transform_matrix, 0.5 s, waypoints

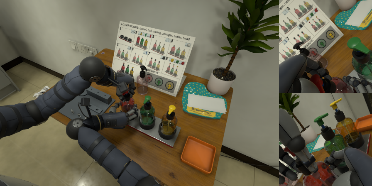R 506 16 83, 94 4 -34, 4 -100 0, 53, tips 15 12 125, 23 80 125, 5 80 125, -10 43 56, -22 41 51. L 510 17 138, 0 -1 -100, -95 30 0, 21, tips 16 -29 124, 23 -65 126, 4 -64 125, -12 -58 122, -28 -60 109. Base. Camera 136 -197 604, 64 27 -72, 37 -93 -1
right matrix: 0.342 0.042 0.939 0.506 0.019 -0.999 0.038 0.016 0.939 0.005 -0.343 0.083; gripper: 0.053; thumb: 0.015 0.012 0.125; index: 0.023 0.080 0.125; middle: 0.005 0.080 0.125; ring: -0.010 0.043 0.056; little: -0.022 0.041 0.051
left matrix: -0.304 -0.953 0.002 0.510 -0.953 0.304 -0.007 0.017 0.007 -0.004 -1.000 0.138; gripper: 0.021; thumb: 0.016 -0.029 0.124; index: 0.023 -0.065 0.126; middle: 0.004 -0.064 0.125; ring: -0.012 -0.058 0.122; little: -0.028 -0.060 0.109
base: 0.000 0.000 0.000

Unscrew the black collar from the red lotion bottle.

right matrix: 0.343 0.042 0.939 0.506 0.018 -0.999 0.038 0.016 0.939 0.003 -0.343 0.083; gripper: 0.038; thumb: 0.019 0.055 0.112; index: 0.021 0.056 0.120; middle: 0.005 0.056 0.118; ring: -0.010 0.044 0.056; little: -0.021 0.040 0.052
left matrix: 0.328 -0.945 -0.005 0.509 -0.945 -0.328 -0.003 0.014 0.002 0.006 -1.000 0.140; gripper: 0.005; thumb: 0.020 -0.058 0.112; index: 0.020 -0.047 0.119; middle: 0.004 -0.055 0.121
